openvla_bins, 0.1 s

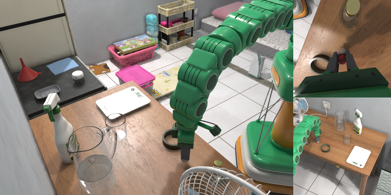R 133 189 846, 6 81 59, -21 59 -78, 26. Camera 717, -6 -80 -59

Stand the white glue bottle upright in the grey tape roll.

125 114 129 128 128 128 58
